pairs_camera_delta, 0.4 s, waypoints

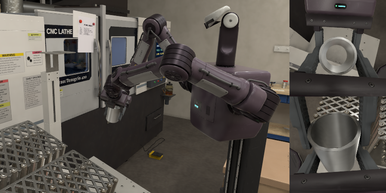R -154 93 1234, -30 83 -47, -95 -30 7, 62. L -143 52 1212, -8 48 87, 94 32 -9, 62. Camera 1656, 4 -97 -25

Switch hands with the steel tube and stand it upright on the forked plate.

R: position x=+0 y=+0 z=+0 rotation rx=+0.0 ry=+0.0 rz=-0.1 grip=-10 | L: position x=+0 y=+0 z=+0 rotation rx=-0.1 ry=+0.5 rz=+0.1 grip=+26
